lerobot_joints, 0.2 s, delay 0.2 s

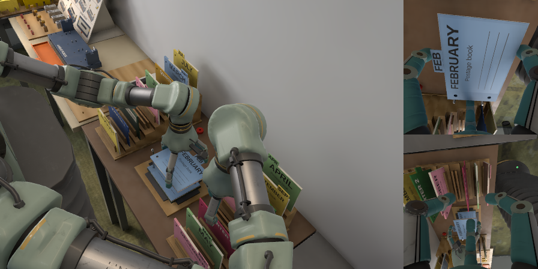R joints 70 57 -68 121 125 -123 -41, 417 -283 254, 0 1 -100, -81 59 1, 57, tips 0 -38 147, 31 18 146, -31 18 147. L joints 47 0 -58 83 94 -138 150, 468 -43 110, 0 -1 -100, -82 -58 1, 138, tips 0 83 143, 62 -37 147, -64 -39 147. Torso joints 481. Base. Camera 137 -542 870, 43 53 -73, 81 -58 5
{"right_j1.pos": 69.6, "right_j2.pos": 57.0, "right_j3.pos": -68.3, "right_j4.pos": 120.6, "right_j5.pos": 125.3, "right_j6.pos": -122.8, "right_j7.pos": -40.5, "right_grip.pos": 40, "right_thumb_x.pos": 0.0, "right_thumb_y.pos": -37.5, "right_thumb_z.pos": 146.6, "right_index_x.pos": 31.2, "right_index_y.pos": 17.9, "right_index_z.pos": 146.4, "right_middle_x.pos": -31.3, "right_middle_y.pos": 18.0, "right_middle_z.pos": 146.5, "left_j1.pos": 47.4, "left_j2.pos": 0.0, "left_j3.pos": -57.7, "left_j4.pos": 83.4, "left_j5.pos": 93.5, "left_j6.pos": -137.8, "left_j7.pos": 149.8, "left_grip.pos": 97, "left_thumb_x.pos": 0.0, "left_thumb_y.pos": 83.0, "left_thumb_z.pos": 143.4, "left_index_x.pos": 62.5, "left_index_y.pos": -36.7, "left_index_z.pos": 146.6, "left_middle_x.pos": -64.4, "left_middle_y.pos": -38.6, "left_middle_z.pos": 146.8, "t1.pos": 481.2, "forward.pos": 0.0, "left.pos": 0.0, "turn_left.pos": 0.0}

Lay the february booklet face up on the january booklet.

{"right_j1.pos": 69.6, "right_j2.pos": 57.1, "right_j3.pos": -68.2, "right_j4.pos": 120.6, "right_j5.pos": 125.3, "right_j6.pos": -122.8, "right_j7.pos": -40.6, "right_grip.pos": 93, "right_thumb_x.pos": 0.0, "right_thumb_y.pos": -75.4, "right_thumb_z.pos": 146.9, "right_index_x.pos": 66.7, "right_index_y.pos": 38.2, "right_index_z.pos": 146.9, "right_middle_x.pos": -66.9, "right_middle_y.pos": 38.4, "right_middle_z.pos": 146.9, "left_j1.pos": 47.5, "left_j2.pos": 4.6, "left_j3.pos": -57.8, "left_j4.pos": 86.7, "left_j5.pos": 96.1, "left_j6.pos": -139.1, "left_j7.pos": 148.7, "left_grip.pos": 87, "left_thumb_x.pos": 0.0, "left_thumb_y.pos": 82.0, "left_thumb_z.pos": 144.2, "left_index_x.pos": 60.0, "left_index_y.pos": -34.9, "left_index_z.pos": 147.3, "left_middle_x.pos": -63.0, "left_middle_y.pos": -37.8, "left_middle_z.pos": 147.3, "t1.pos": 481.0, "forward.pos": 0.2, "left.pos": -0.1, "turn_left.pos": 0.0}
